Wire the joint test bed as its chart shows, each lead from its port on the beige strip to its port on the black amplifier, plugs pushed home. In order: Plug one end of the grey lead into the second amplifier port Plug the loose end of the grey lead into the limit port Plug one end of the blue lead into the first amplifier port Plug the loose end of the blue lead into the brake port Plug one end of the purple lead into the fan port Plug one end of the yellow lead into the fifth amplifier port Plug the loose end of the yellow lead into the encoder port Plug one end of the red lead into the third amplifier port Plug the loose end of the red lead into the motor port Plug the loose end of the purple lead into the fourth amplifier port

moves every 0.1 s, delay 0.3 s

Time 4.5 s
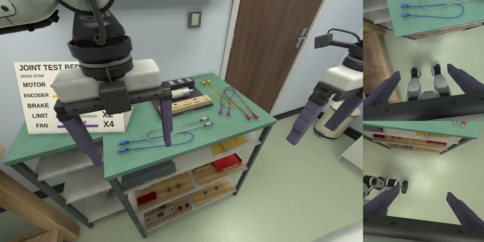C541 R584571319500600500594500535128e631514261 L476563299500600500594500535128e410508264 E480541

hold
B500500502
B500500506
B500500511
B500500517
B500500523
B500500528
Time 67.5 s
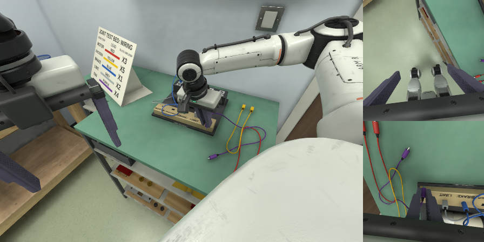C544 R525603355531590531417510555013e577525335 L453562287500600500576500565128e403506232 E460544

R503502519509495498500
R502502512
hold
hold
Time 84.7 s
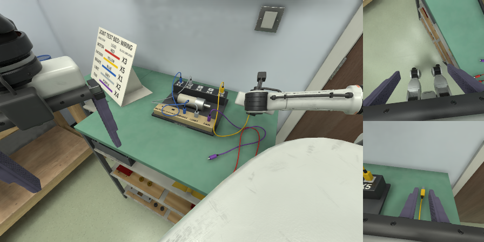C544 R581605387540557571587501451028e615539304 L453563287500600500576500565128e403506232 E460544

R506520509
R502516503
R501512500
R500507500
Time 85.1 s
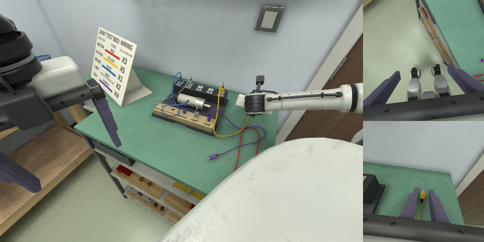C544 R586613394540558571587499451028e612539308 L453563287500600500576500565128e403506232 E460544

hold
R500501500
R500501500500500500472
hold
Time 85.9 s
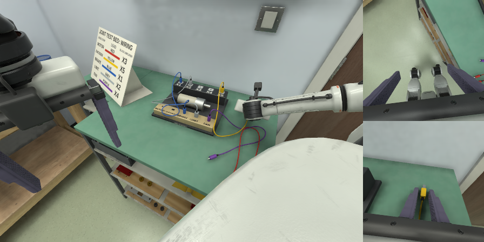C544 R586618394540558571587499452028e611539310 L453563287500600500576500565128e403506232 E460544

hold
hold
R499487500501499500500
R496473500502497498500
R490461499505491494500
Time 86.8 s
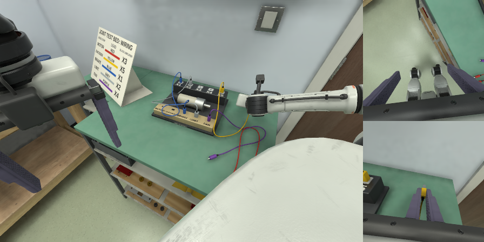C544 R582602394534549580593494464013e616538303 L453563287500600500576500565128e403506232 E460544

R473471498511478478500
R473477498511479477500e504496492
R473481497510479476500e503497493
R472485497509480476500e503496494
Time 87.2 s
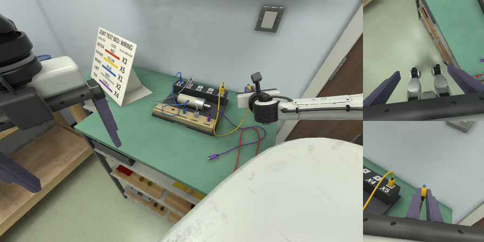C544 R570586393516526595595468493013e619536297 L453563287500600500576500565128e403506232 E460544

R472489497509480475500
R472493497509480474500
R472494497509481475500
R472496497508482475500
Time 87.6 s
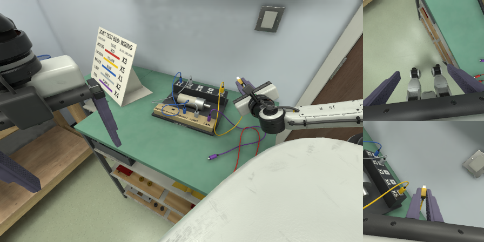C544 R558579392492510599575435513013e620534294 L453563287500600500576500565128e403506232 E460544

R473498497508482474500
R474500497508481474500
R474501496508481474500
R475502496509482474500
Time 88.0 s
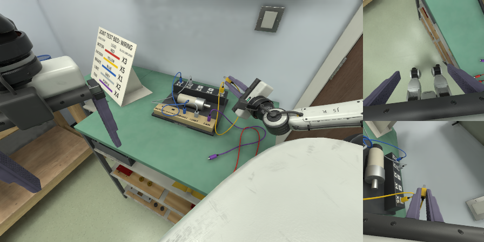C544 R545577390467506594537409519013e621531294 L453563287500600500576500565128e403506232 E460544

R475503496509481475500
R475504495508481475500
R476505495508481475500
R475504494509480475500e499503503
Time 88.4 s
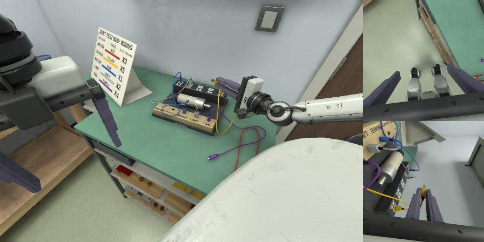C544 R534578389444512582494401510013e620529294 L453563287500600500576500565128e403506232 E460544

R477504494509481476500
R483503496507486482500
R488502497504490488500e497499506 Le501500500
R490501497504492490500e494488509 Le501500500
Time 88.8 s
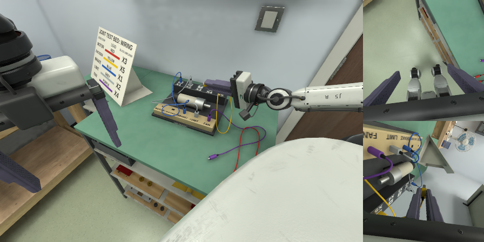C544 R523580386430527566456411489013e620529295 L453563287500600500576500565128e403506232 E460544

R492502498504492490500e491478511
R491503498503491491500e488475514
R489502497503491490500e485473515
R489501496504491490500e484472514
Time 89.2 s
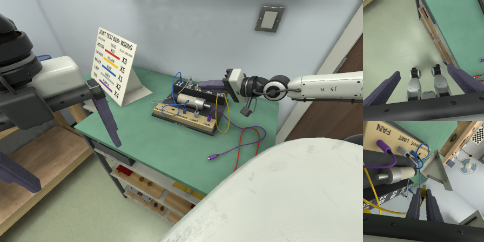C544 R519581385427535558443421476013e617525299 L453563287500600500576500565128e403506233 E460544

R489502496504490490500e484475513
R489502497504490489500e482476513
R488503496505489487500e476470514
R485503495507486485500
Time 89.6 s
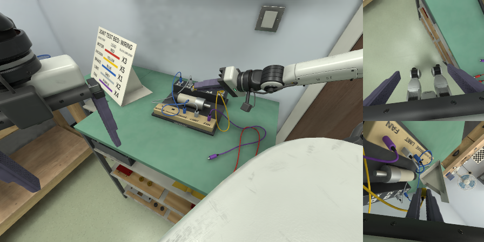C544 R514582384425544550436432463013e610513306 L453562287500600500576500565128e403506233 E460544

R482503494507484483500
R478503493508482481500
R475504492509480479500
R472508492510479478500
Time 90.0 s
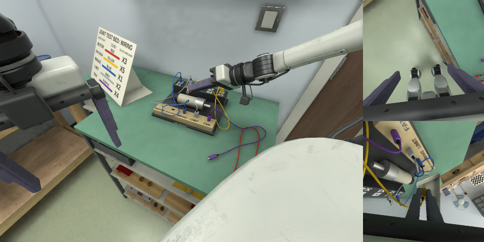C544 R507583382428557539432452444013e597499312 L453563287500600500576500565128e403506232 E460544

R470512493510479478500
R473522497509481481500
R480532502508484485500
R491531506505490491500
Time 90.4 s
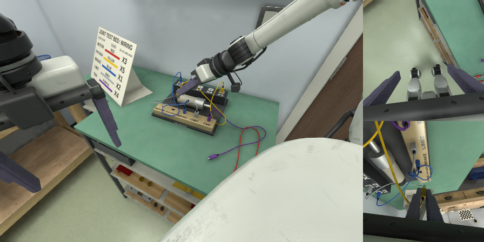C544 R495587379439575528444484419013e568484318 L453563287500600500576500565128e403506233 E460544

R499524506503496496500
R502513504
R502504502501500500500
hold
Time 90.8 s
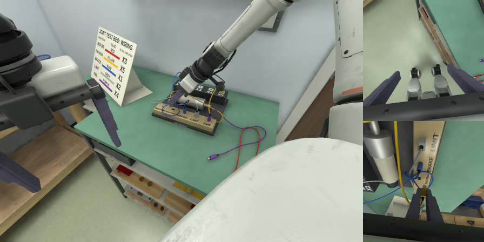C544 R489600380448582524457499410013e555488324 L453563287500600500576500565128e403506232 E460544

hold
R500501500499500499500
R500503500
R500506500
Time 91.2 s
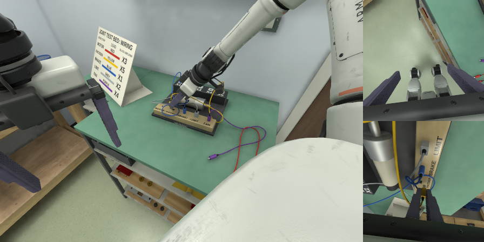C544 R490601380448582525457500410013e556489325 L453563287500600500576500565128e403506232 E460544

R501507500e503506504
R502505503e503505503
R503501506e501503502
R503499507e500502502
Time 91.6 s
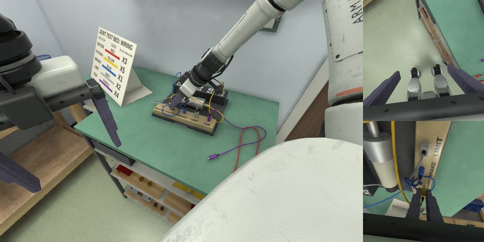C544 R490603380449582524457500410013e555490326 L453563287500600500576500565128e403506232 E460544

R503500507e500502501
Re500501501
R500500500
hold
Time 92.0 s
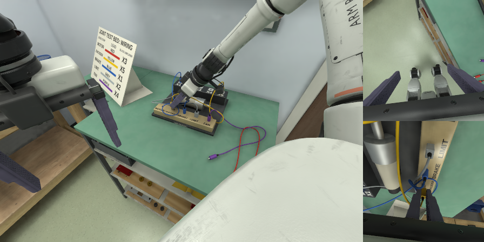C544 R491603383448582524457500410013e555491327 L453563287500600500576500565128e403506232 E460544

R500500499
hold
hold
hold
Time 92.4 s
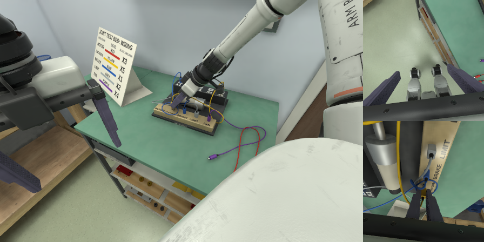C544 R491604383448582524457500410013e555492327 L453563287500600500576500565128e403506232 E460544

R500502500
R500505500
R500506500
R500505500
R500506500
R500508500500500499500
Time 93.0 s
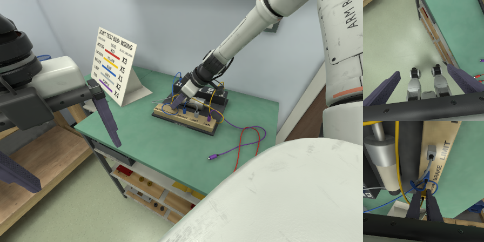C544 R491605383448582524457500410013e555493328 L453563287500600500576500565128e403507233 E460544

R500508500
R500509500
R500511500
R500512500
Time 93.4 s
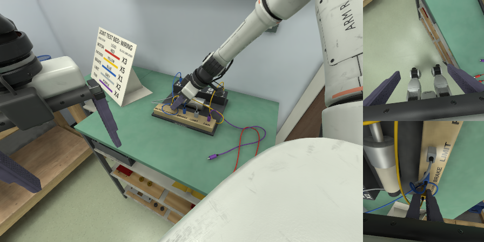C544 R491606384449582525457500410013e555494328 L453563287500600500576500565128e403507233 E460544

R500512500
R500501501
R500501501499500499500
hold
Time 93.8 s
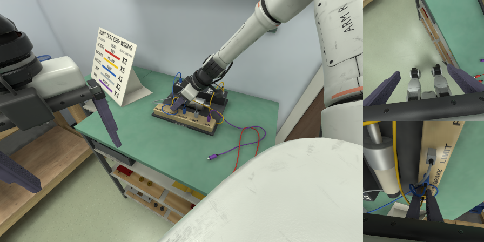C544 R491608384448582525457501410013e556495330 L453563287500600500576500565128e403507233 E460544

hold
hold
hold
hold
